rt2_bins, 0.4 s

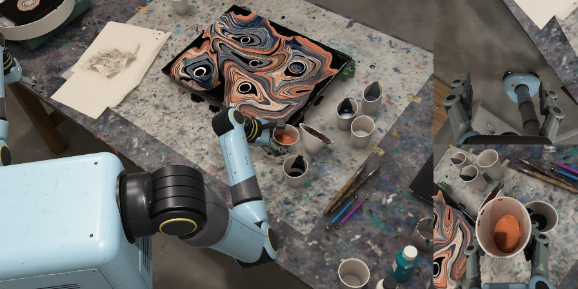R 417 -496 930, 17 -65 -74, -95 9 -31, 49. L 615 241 1045, 0 0 -100, 0 -100 0, 104. Camera -434 -358 2124, 59 4 -81, -9 -99 -11

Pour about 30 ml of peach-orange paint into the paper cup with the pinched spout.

0 121 147 129 99 146 176 145 128 128 128 128 128 128 0
